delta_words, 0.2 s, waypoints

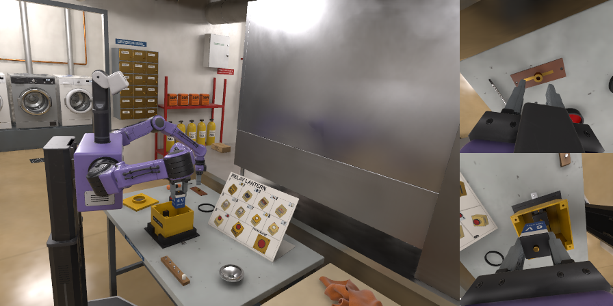R -195 602 1304, 0 100 -1, -84 0 -55, 48. L -148 742 1832, 0 100 0, 16 0 -99, 44. Base. Camera 809, 2 28 96, 100 -8 0

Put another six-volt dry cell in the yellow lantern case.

R left 37 down 36 away 23 ccw 5 close 10 L right 0 B500500500
